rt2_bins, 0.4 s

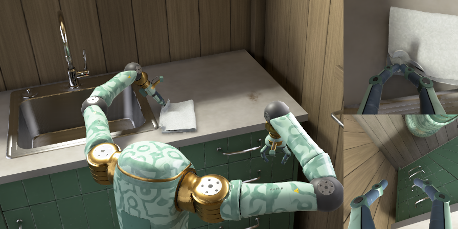R 323 -234 994, 10 3 -99, -26 96 0, 36, tips 0 -24 97, 0 23 97. L 555 294 938, 32 -47 -82, -82 -57 0, 0, tips 0 4 98, 0 -6 99. Camera -764 -604 1856, 71 47 -52, 51 -86 -7

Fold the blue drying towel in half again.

0 128 128 128 128 128 128 144 128 128 128 128 128 128 128 133 120 128 128 128 255 128 128 128 128 128 128
